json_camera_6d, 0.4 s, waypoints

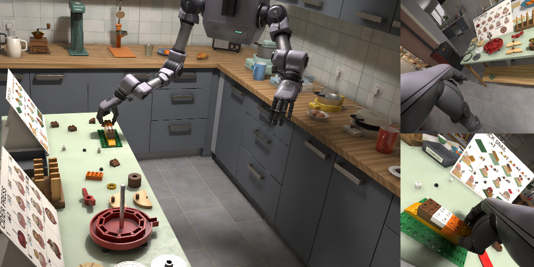R -447 -50 2065, -10 91 40, -94 5 -34, 25, tips 15 25 124, 22 65 125, 5 65 124, -12 43 55, -28 40 50. L 287 -63 1593, -10 91 40, 42 -33 85, 96, tips 15 12 123, 26 -105 124, 5 -106 125, -16 -106 122, -40 -102 103. Base. Camera 1730, 10 -91 -40
{"right": {"position": [-0.447, -0.050, 2.065], "rotation": [0.331, 0.410, -0.850, -0.938, 0.049, -0.342], "gripper": 0.025, "thumb": [0.015, 0.025, 0.124], "index": [0.022, 0.065, 0.125], "middle": [0.005, 0.065, 0.124], "ring": [-0.012, 0.043, 0.055], "little": [-0.028, 0.040, 0.050]}, "left": {"position": [0.287, -0.063, 1.593], "rotation": [-0.903, -0.254, 0.347, 0.418, -0.326, 0.848], "gripper": 0.096, "thumb": [0.015, 0.012, 0.123], "index": [0.026, -0.105, 0.124], "middle": [0.005, -0.106, 0.125], "ring": [-0.016, -0.106, 0.122], "little": [-0.040, -0.102, 0.103]}, "base": [0.000, 0.000, 0.000]}

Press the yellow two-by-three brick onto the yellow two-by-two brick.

{"right": {"position": [-0.447, -0.051, 2.065], "rotation": [0.331, 0.410, -0.850, -0.938, 0.049, -0.342], "gripper": 0.029, "thumb": [0.014, 0.023, 0.124], "index": [0.022, 0.068, 0.125], "middle": [0.005, 0.068, 0.125], "ring": [-0.012, 0.043, 0.055], "little": [-0.027, 0.040, 0.050]}, "left": {"position": [0.287, -0.063, 1.593], "rotation": [-0.903, -0.254, 0.347, 0.418, -0.326, 0.848], "gripper": 0.096, "thumb": [0.015, 0.012, 0.123], "index": [0.026, -0.105, 0.124], "middle": [0.005, -0.106, 0.125], "ring": [-0.016, -0.106, 0.122], "little": [-0.040, -0.102, 0.103]}, "base": [0.000, 0.000, 0.000]}
